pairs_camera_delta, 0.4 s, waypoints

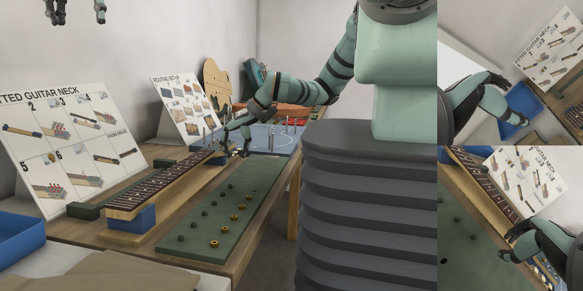R 46 20 968, 0 97 24, -97 -7 25, 23, tips 13 21 104, 20 57 106, 5 57 106. L -227 -209 598, 0 97 24, 94 8 -32, 70, tips 12 2 105, 18 -80 105, 3 -81 105. Base. Camera 329, 0 -97 -24

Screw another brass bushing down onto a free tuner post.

R: position x=+12 y=+30 z=-55 rotation rx=-0.4 ry=-24.0 rz=-5.9 grip=-1 thumb thumb_x=+0 thumb_y=+0 thumb_z=+0 index index_x=+0 index_y=+0 index_z=+0 middle middle_x=+1 middle_y=+0 middle_z=+0 | L: position x=+0 y=+0 z=+0 thumb thumb_x=+0 thumb_y=+0 thumb_z=+0 index index_x=+0 index_y=+0 index_z=+0 middle middle_x=+0 middle_y=+0 middle_z=+0 | base forward=+0 left=+0 turn_left=+0.0
